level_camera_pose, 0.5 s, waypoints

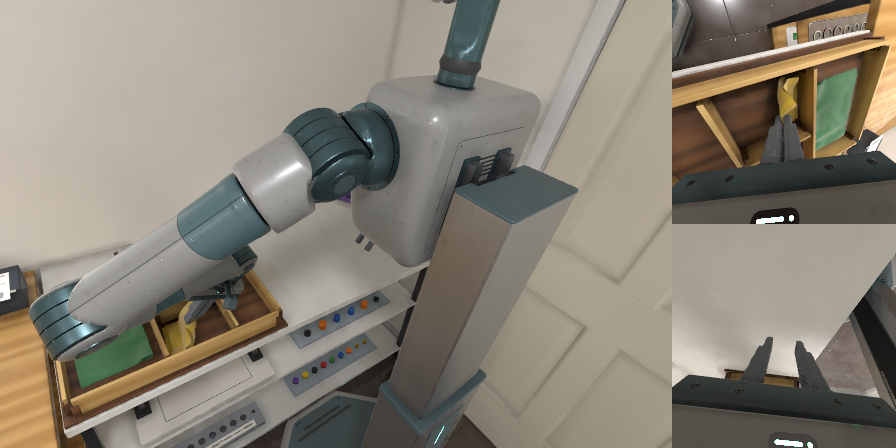R 195 779 1047, -46 82 -35, 59 -1 -81, 40. L -285 782 655, -49 87 1, -73 -41 -54, 3. Base. Camera 855, 7 56 83, 99 -12 0
R549695512454582465559499419040 L429695414451587501427459446003 B500500500

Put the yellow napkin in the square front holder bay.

R549695512454582465559499420040 L430697415449586500428457445003
